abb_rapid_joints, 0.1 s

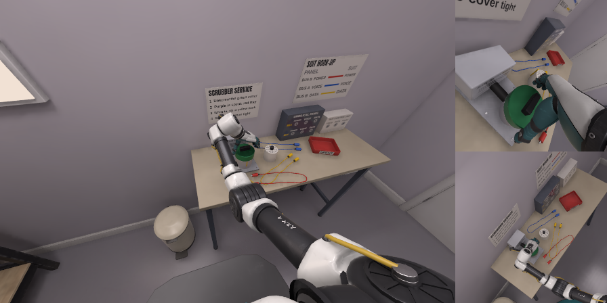R joints 47 -7 57 -41 -94 72, 610 -266 121, 0 0 -100, 27 -96 0, 96, tips 15 -18 120, 21 112 121, 4 112 122, -13 113 118, -27 105 102. Torso joints 402. Base. Camera 77 -25 658, 69 -19 -69, -27 -96 0
MoveAbsJ [47.1,-7.1,57.2,-41.1,-94.3,72.4], vmax, fine, tool0;
g_MoveTo 96.0;
Set_thumb [14.9,-18.4,119.8];
Set_index [20.9,112.1,120.6];
Set_middle [4.1,112.2,122.2];
Set_ring [-12.6,113.1,118.1];
Set_little [-26.8,104.6,101.9];
Set_torso [401.8];
Set_base [0.0,0.0,0.0];

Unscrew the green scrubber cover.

MoveAbsJ [46.1,-7.1,56.1,-41.1,-92.7,73.8], vmax, fine, tool0;
Set_thumb [14.9,-14.4,121.8];
Set_index [20.9,107.1,123.6];
Set_middle [4.1,106.2,125.2];
Set_ring [-12.6,107.2,121.1];
Set_little [-27.8,100.6,104.9];
Set_base [0.0,0.1,0.0];
